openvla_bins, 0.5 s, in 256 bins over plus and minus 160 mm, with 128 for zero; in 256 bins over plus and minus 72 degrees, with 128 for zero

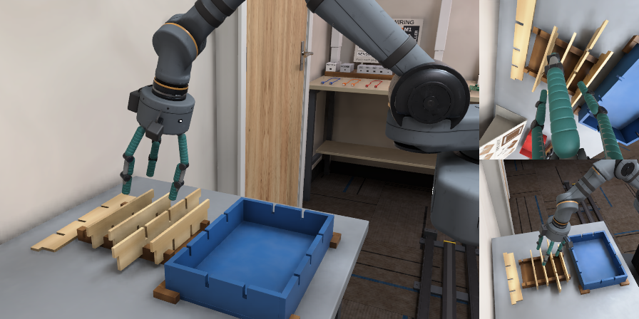R -182 51 866, -26 87 43, 74 -11 67, 90. Base. Camera 447, 0 -95 -32

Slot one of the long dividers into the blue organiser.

43 115 164 155 72 114 180 128 128 128
